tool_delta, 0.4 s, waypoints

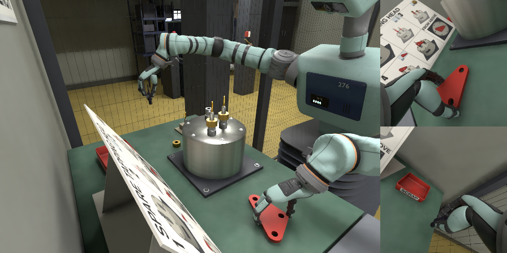R -165 246 783, 1 100 0, -95 1 -30, 5, tips 13 31 105, 18 48 106, 3 49 105. L 184 412 347, -1 100 3, 99 0 12, 64, tips 13 -3 105, 18 -79 105, 4 -79 106. Base. Camera 429, -1 44 90, 100 3 0

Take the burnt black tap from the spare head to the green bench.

R487507600499500500495t501509497i499494498m501496499 L500500500500500500485t502467495i500521500m500512499 B500500500
